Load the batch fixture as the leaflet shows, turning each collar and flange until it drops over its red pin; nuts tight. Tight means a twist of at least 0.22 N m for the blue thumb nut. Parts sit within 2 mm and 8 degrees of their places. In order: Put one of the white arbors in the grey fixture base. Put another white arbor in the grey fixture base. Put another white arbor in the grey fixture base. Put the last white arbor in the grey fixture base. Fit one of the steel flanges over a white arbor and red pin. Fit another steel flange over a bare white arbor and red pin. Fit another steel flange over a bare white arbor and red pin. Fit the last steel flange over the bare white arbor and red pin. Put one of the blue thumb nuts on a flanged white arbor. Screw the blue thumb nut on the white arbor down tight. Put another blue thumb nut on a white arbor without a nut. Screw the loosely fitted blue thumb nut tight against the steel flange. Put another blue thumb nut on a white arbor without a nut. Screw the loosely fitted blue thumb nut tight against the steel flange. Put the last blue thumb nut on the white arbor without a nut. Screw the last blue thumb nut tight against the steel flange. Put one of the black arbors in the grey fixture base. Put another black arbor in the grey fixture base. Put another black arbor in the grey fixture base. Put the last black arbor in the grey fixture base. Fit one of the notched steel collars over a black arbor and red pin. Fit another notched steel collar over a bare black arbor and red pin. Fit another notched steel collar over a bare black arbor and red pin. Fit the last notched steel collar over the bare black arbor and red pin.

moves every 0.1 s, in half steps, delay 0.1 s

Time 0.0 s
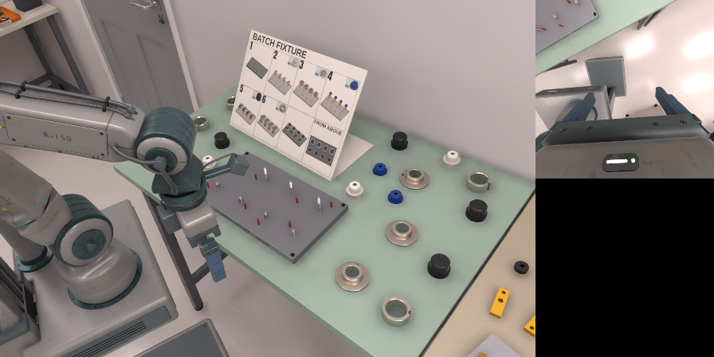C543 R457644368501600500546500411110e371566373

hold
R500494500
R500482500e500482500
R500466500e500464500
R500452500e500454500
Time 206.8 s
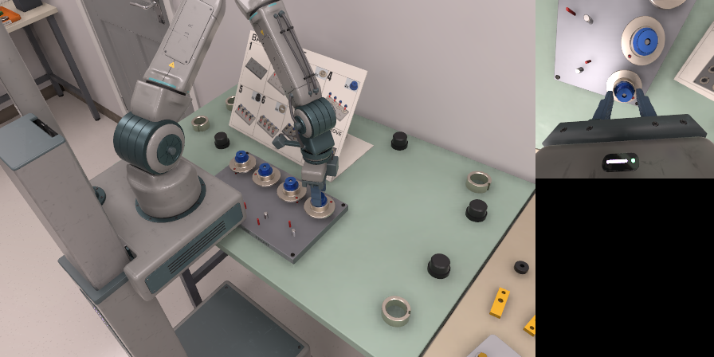C543 R509695442500600500527500596041e470572488

R499506498500406500500
R499504498502384499500
R500500500502380499500
R498500501500378500500
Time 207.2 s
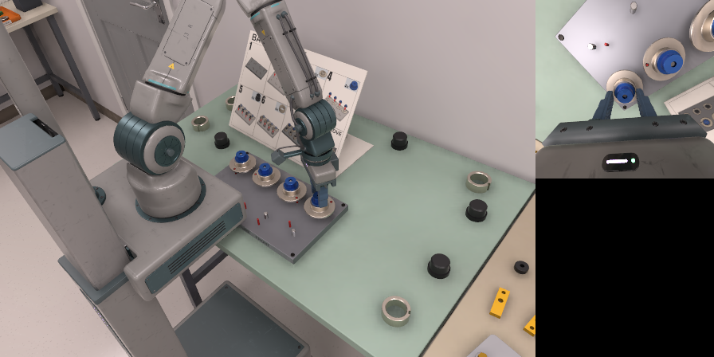C543 R509696442500600500444500583041e471567479

R498500501500378500500
R500500500502380501500
R500498500502380501500
R500498500502380499500
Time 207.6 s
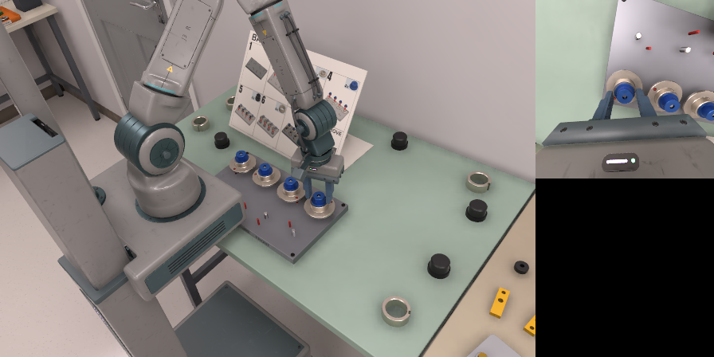C543 R509696442500600500402500520041e472562469

R500500500502380499500
R500500500500380500500
R500500500502380499500
R500500500502380499500
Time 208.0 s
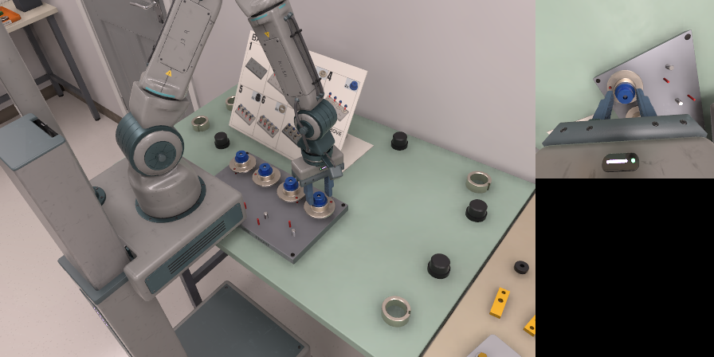C543 R509696442500600500429500430041e473559459

R500500500502380499500
R500500500500378500500
R500500500500380500500
R500498500502380499500
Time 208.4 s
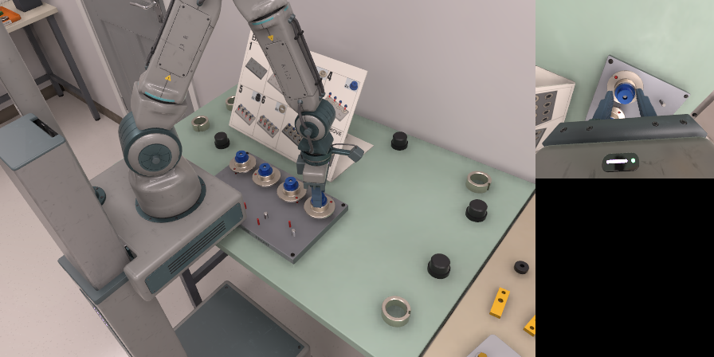C543 R509696442500600500499500400041e474557450

R500500500502380499500
R500500500502380499500
R500500500500380500500
R500500500500380500500e502498472
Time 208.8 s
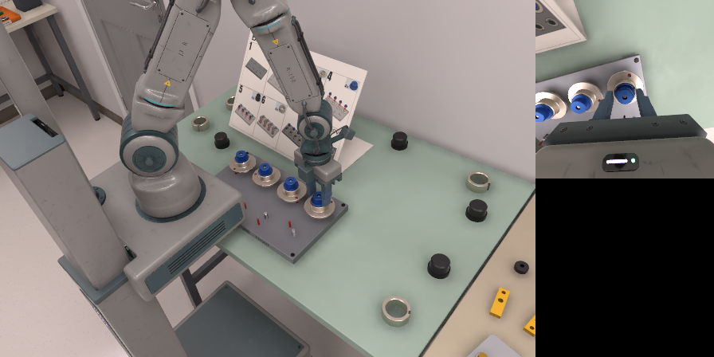C543 R509696442500600500583500444041e474556442

R500500500502380499500
R500500500502380499500
R499500498502380499500
R500500500500380500500
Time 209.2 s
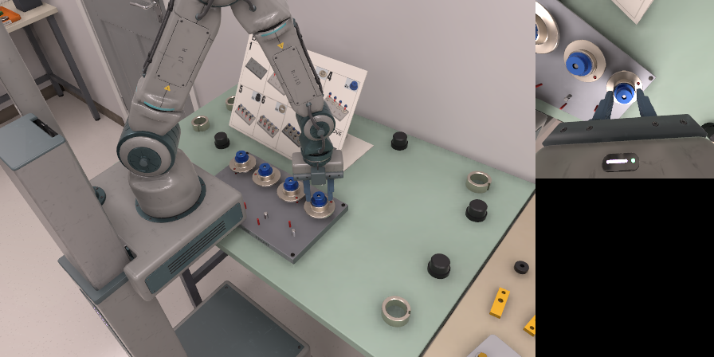C543 R509696442500600500598500518041e475556435

R500500500500380500500
R500500500502380499500
R500500500502380499500
R500500500502382499500e503504468
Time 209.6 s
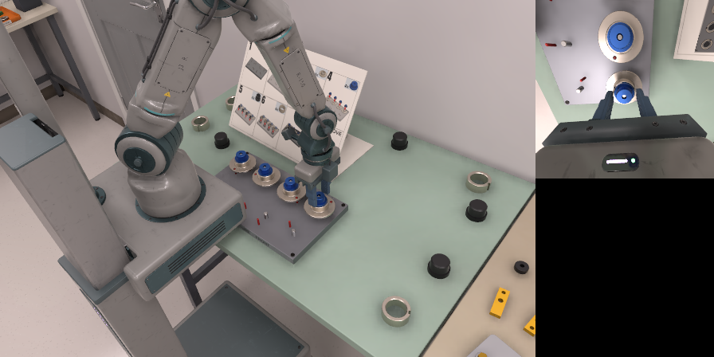C543 R509696442500600500539500592041e475557427

R500500500500388500500
R500500500500428500500
hold
hold
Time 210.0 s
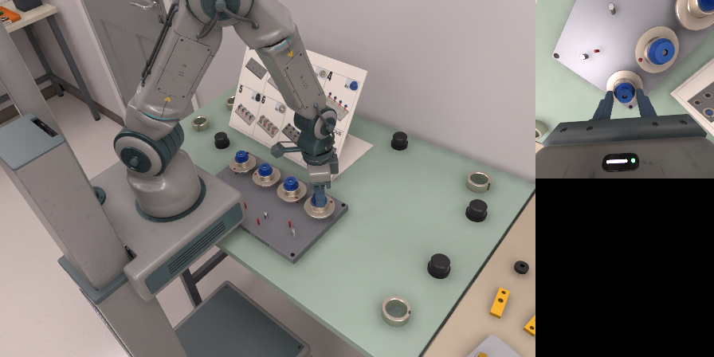C543 R509696442500600500497500600041e476558423

hold
R500500500500500500460
hold
hold
hold
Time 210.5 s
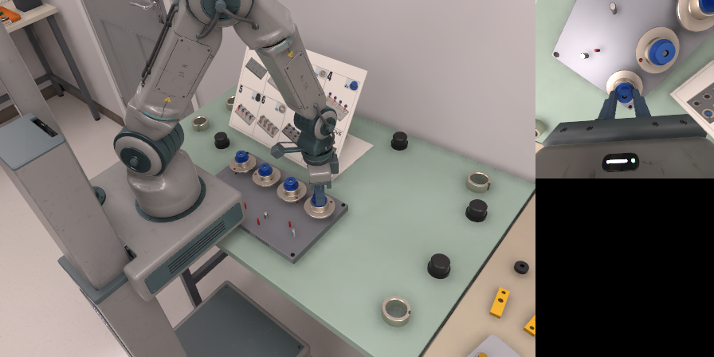C543 R509696442500600500497500600028e476558423

R500500500500528500500
R498500501500574500500
R498500501500608500500
R498500501500620500500
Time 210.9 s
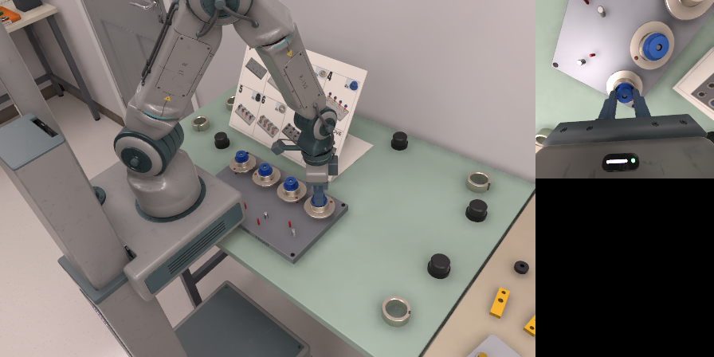C543 R509696442500600500531500595028e475557427

R499500502498622501500
R499500502498622501500
R499500502498622501500
R501500502498622501500
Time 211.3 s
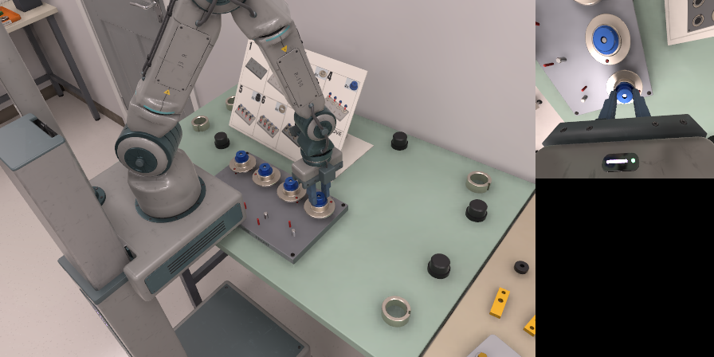C543 R509696441500600500593500536028e475556435

R501500502499622502500
R501500502499622502500
R501500502501622502500
R501500504500622500500
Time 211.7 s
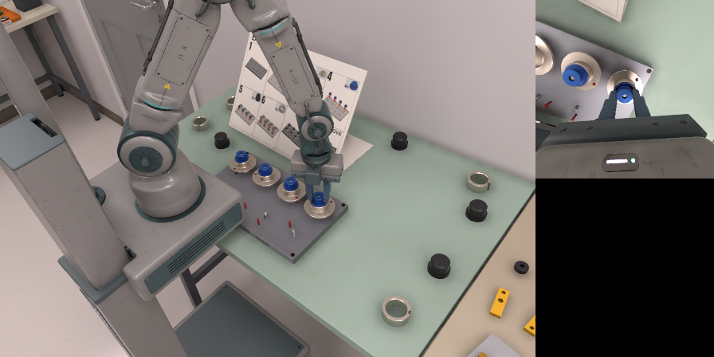C543 R508696441500600500587500450028e474556442

R503500503500620500500
R502500501501620502500
R502500501499622502500
R502500501498622501500
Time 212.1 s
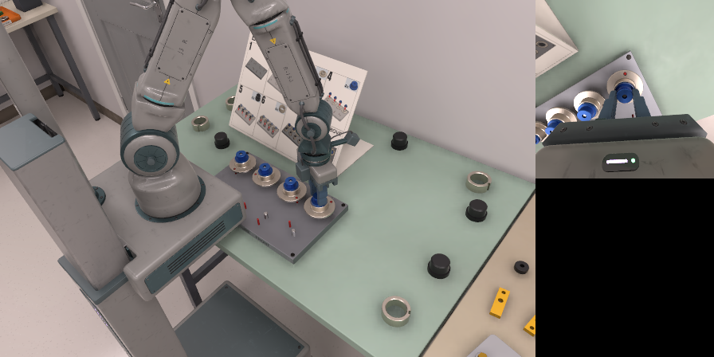C543 R508696442500600500517500401028e474557449

R502500501498622501500e496508549
R502500501498622501500
R502500499498622501500
R502500499498622501500
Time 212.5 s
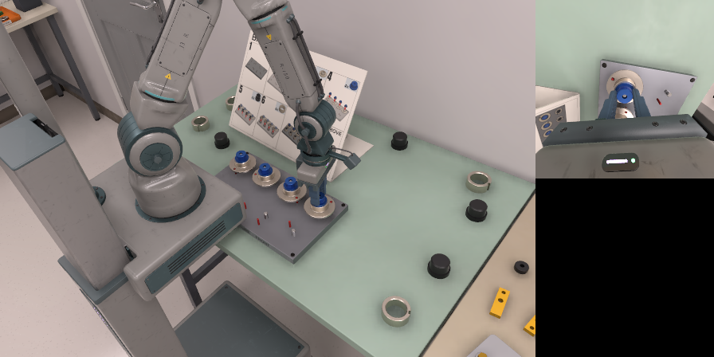C543 R508696442500600501434500425028e473559458

R502500499496622501500
R502500499496620501500
R502500499498620501500
R501502498498622501500
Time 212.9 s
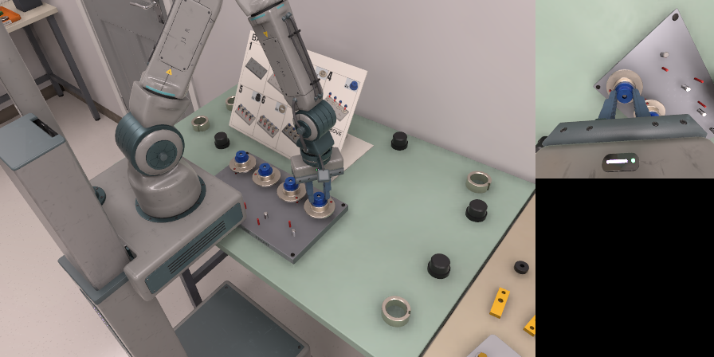C543 R509696442500600500400500503028e472562468

R501504498499622502500
R499506498499622502500
R499508498498624501500e500534558
R500508500498624501500
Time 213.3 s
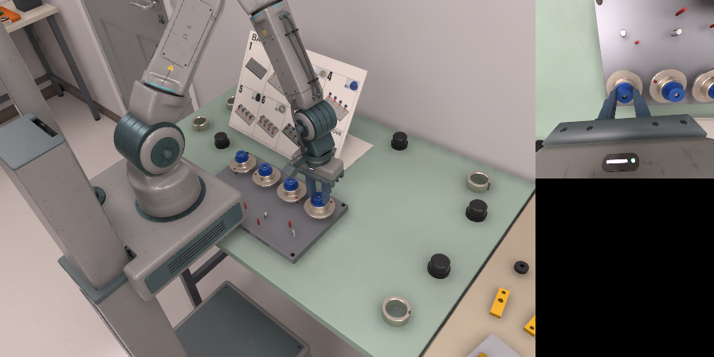C543 R509696442500600500438500579029e472567479

R500508500499612502500
R499510498499592502500
R498510499500568500500
R498508501500546500500
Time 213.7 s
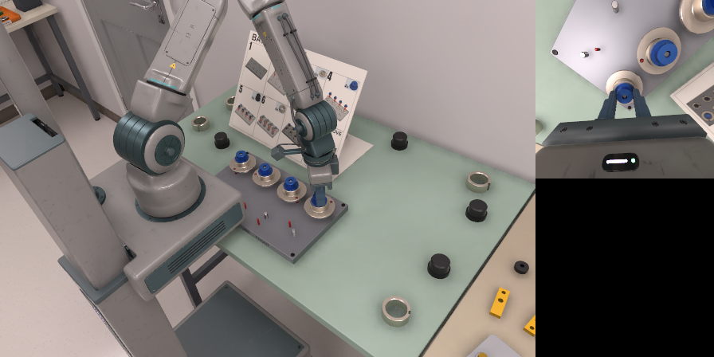C543 R509697442500600500511500599028e472572486

R498508501500532500500
R498506501501522502500
R498506501501514502500
hold
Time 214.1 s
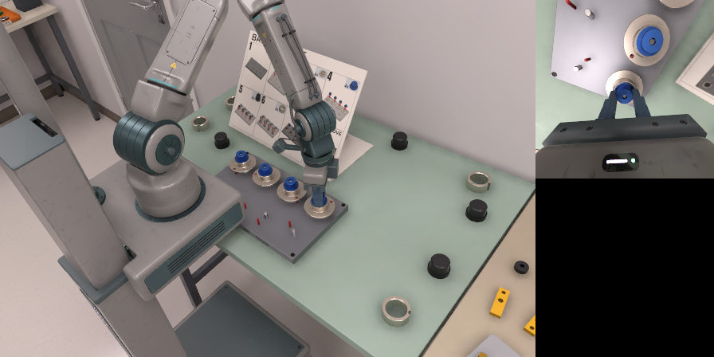C543 R509697442501600500527500596028e472573488

R496506501
hold
hold
R496506501501504502513
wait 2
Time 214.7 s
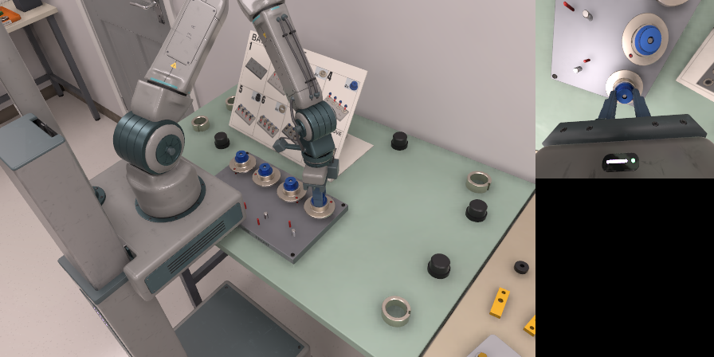C543 R509697442500600500529500596041e472573488

hold
R500486500
R500460500
R516444499499490498500
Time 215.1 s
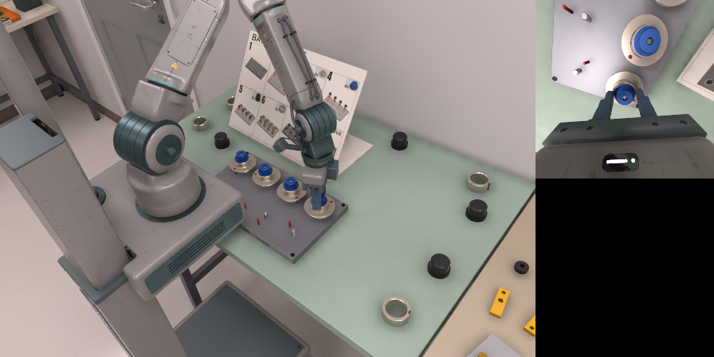C543 R509696442500600500529500596041e470571488

R544444495499476498500
R581462493501460498504
R614486490501444496500
R633502486500434494500
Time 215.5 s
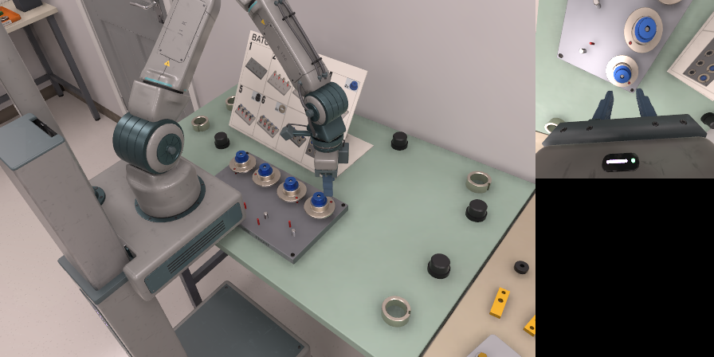C543 R521686440502600500508500600045e472570484

R640506486502430493500
R638506489502430493504e580546460
R638506489504430493500e577550457
R639506490504428493500
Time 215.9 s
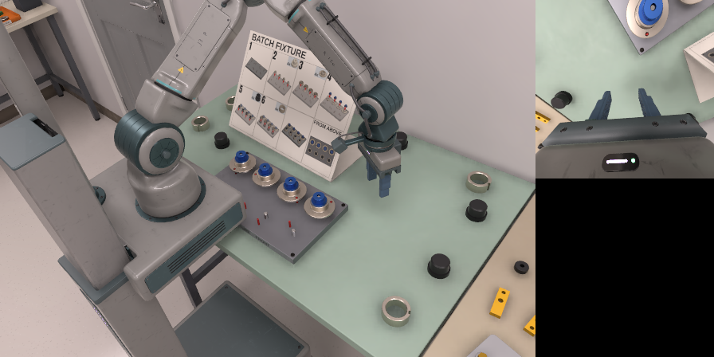C543 R550687437505600502459500591049e489580475

R638506489506430492500
R636506489507430494504
R635506490507432494500
R626510490507436496500
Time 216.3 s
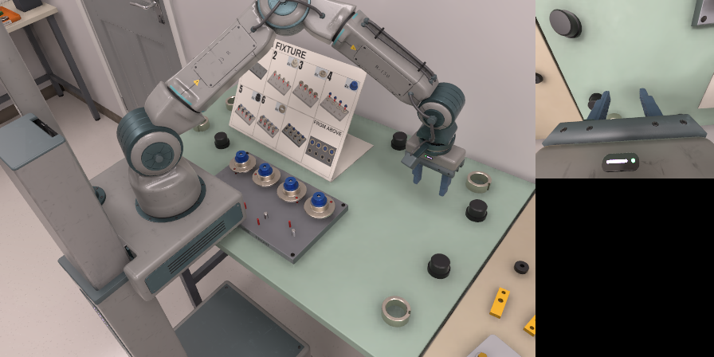C543 R582688434505599509416500554053e504594461

R610520491505444496500
R588534493505456496500
R551550497505472496500
R523552500503488497503
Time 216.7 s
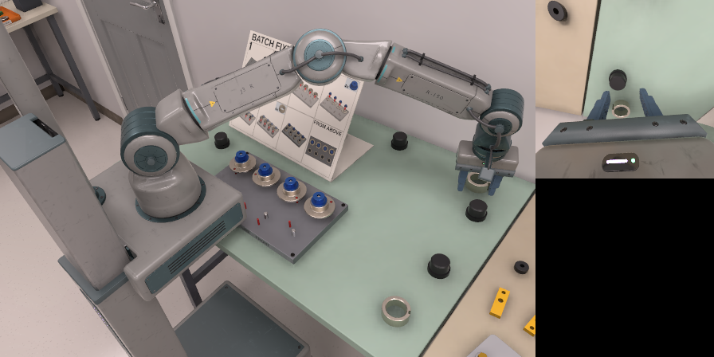C543 R599694432502599513403499524053e515615446

R507532502
hold
hold
hold
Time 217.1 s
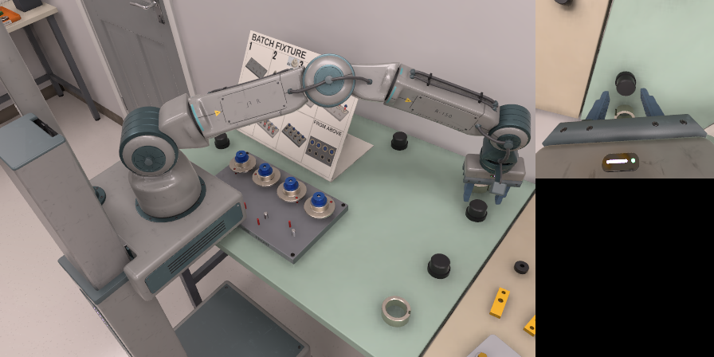C543 R600698432503599513403500523056e516618445

hold
R498514501
R496528501
R496538501
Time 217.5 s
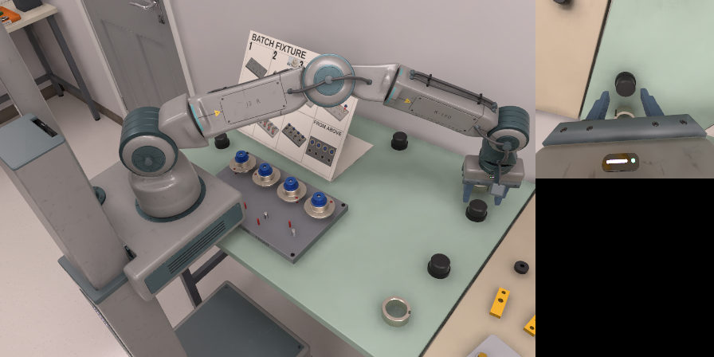C543 R600701432503599514403500523056e516619445

R498536501
R500526500
R500514500500500500460
R500506500500500500460
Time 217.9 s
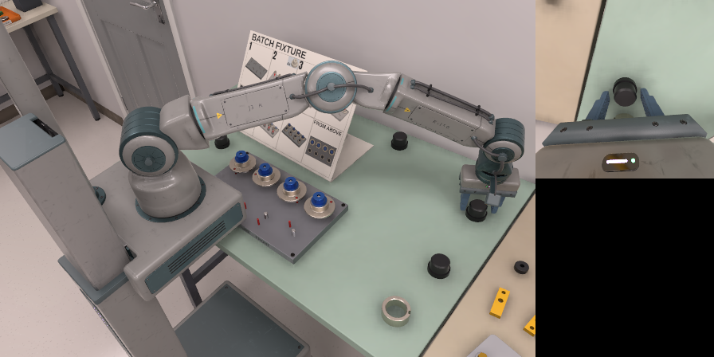C543 R600707432503599514403500523047e517622445

R500500500500500500460
R500500500500500500490
R500496500500498500490
R500474500500498500490
R498446501
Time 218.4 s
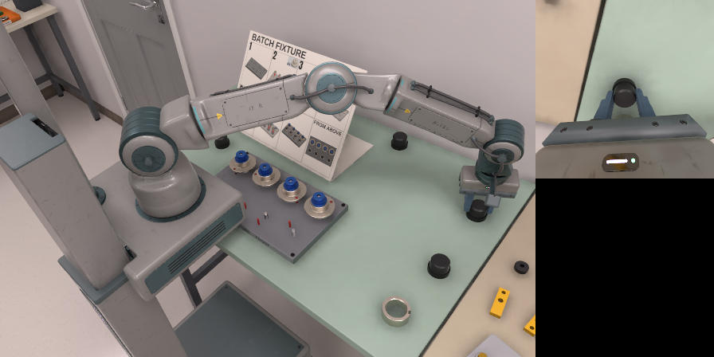C543 R600707432503599514403500523038e516621445

R491414498500498500500
R479398498500492500500e478424519
R444414495500480500500e466404535
R408448494500468500500e454392541
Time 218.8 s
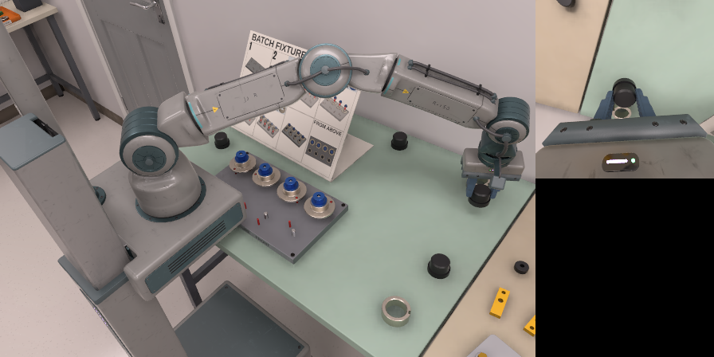C543 R595687432503599514401500516038e512605449

R381478491500460500500e445390533
R369492488499456502500
R365500488499454502500
R365500488501452502500
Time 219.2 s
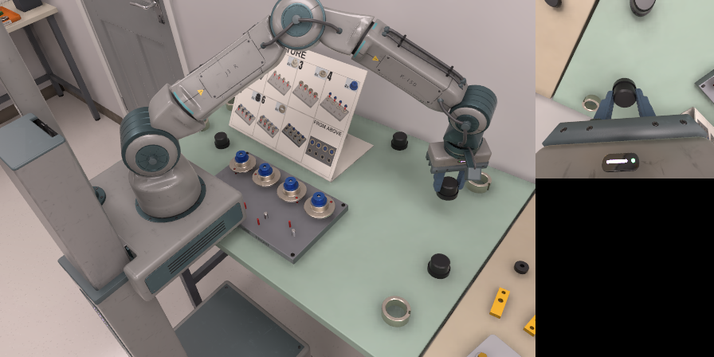C543 R569684430499599514401501486038e500583454

R365500488501452502500
R366500485499454502500
R365500488498454501500
R365498488500452500500
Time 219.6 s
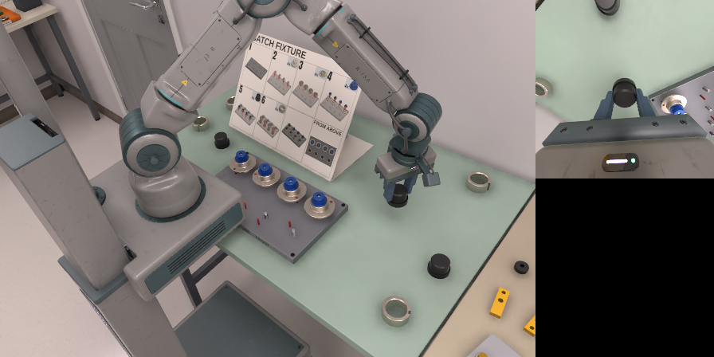C543 R544685428494599513409500458038e487568453

R366498485501452502500
R368500485501452502500
R369500486499452502500
R369502486498454501500
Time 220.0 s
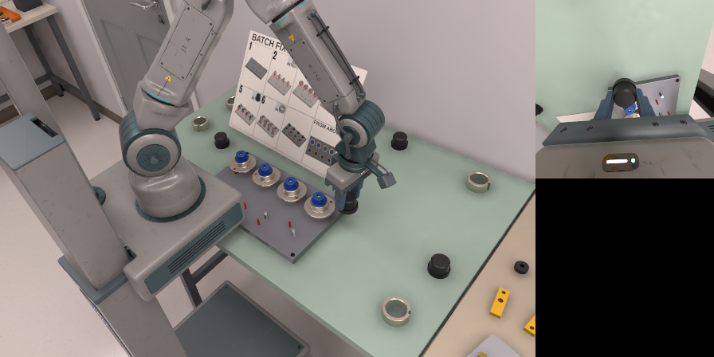C543 R513684425490599510432500426038e473556448

R383514486500460500500
R405530488501466502500
R441544492501478502500
R474550497
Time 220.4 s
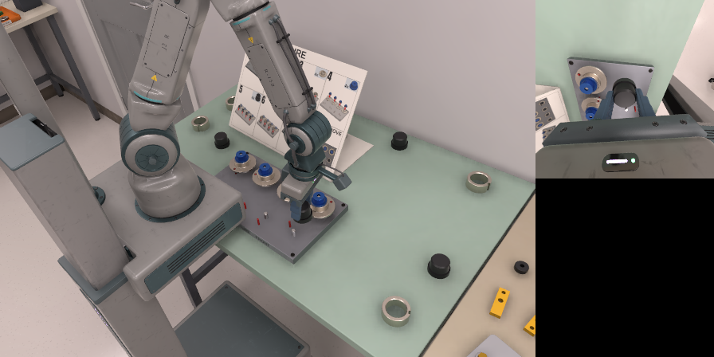C543 R494689424488599507451500413038e469553443

R491534498498498501500
hold
hold
hold
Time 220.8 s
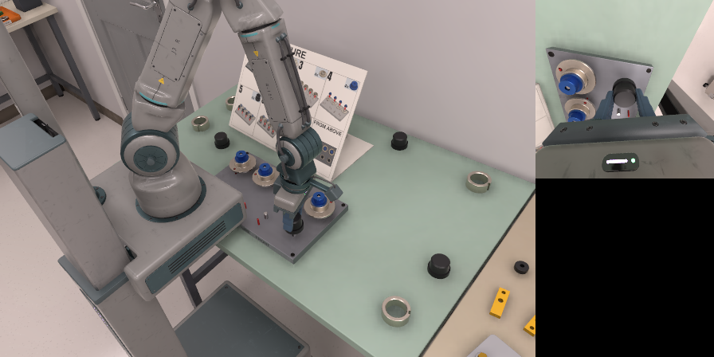C543 R492694424488599506453500412038e473555442

R500504500
R498506501
R496508501
R498508501
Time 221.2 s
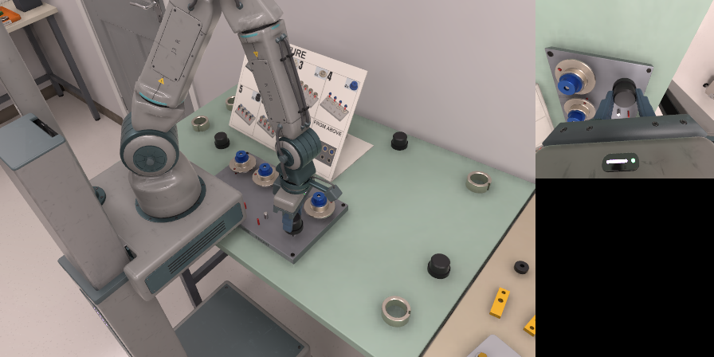C543 R491695424488599506453500412038e474556442

R498514501
R498518501
R500520500
R500520500502500499500
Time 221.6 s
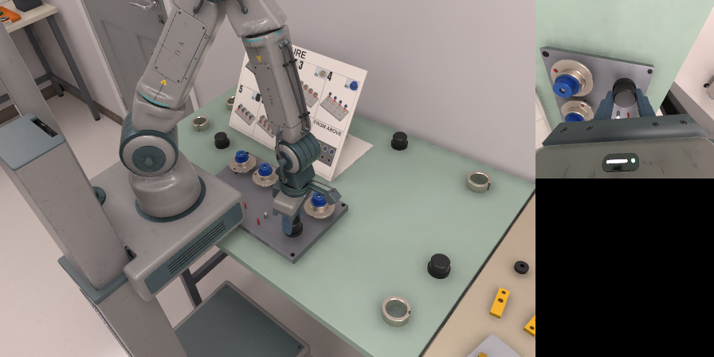C543 R491699424487599506453499412038e477558440

R500520500
R500518500
R500510500
hold
